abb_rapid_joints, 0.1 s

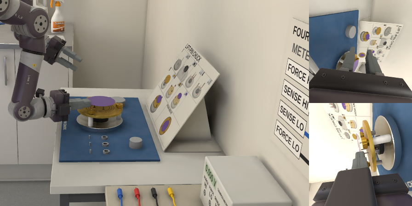R joints -47 66 39 92 23 -103 97, 432 80 92, 91 41 -5, -5 -1 -100, 0. L joints 51 13 66 102 -65 -63 -90, 399 318 161, 86 -23 -45, 44 -11 89, 30. Torso joints 840. Base. Camera 384 -1352 642, 18 92 -35, 98 -16 8
T_ROB_R: MoveAbsJ [-46.5,66.0,39.3,91.7,23.1,-103.0,97.4], vmax, fine, tool0;
T_ROB_R: g_MoveTo 0.0;
T_ROB_L: MoveAbsJ [50.8,13.3,65.6,102.0,-65.1,-63.5,-90.4], vmax, fine, tool0;
T_ROB_L: g_MoveTo 29.9;
Set_torso [839.9];
Set_base [0.0,0.0,0.0];

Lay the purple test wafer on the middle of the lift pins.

T_ROB_R: MoveAbsJ [-46.4,66.3,39.2,91.3,23.0,-102.9,97.4], vmax, fine, tool0;
